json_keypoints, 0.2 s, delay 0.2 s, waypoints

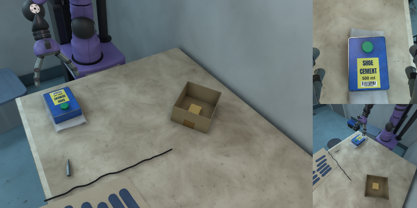R 354 -232 162, 58 -3 -82, -4 -100 0, 126, tips 18 -74 146, 18 74 147, -18 74 147, -18 -74 146. Camera 1158 -376 801, -55 44 -71, 56 83 8
{"arm": {"points": [284.3, -228.7, 260.3, 356.6, -158.8, 162.2, 350.5, -304.7, 162.5], "thumb": [18.2, -74.5, 146.2], "index": [18.4, 73.8, 146.8], "middle": [-18.4, 73.8, 146.7], "ring": [-18.4, -74.1, 146.3]}}

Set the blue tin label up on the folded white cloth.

{"arm": {"points": [285.6, -227.2, 265.2, 357.8, -157.1, 167.2, 351.9, -303.1, 167.2], "thumb": [18.2, -74.4, 146.2], "index": [18.4, 73.7, 147.5], "middle": [-18.4, 73.6, 146.9]}}
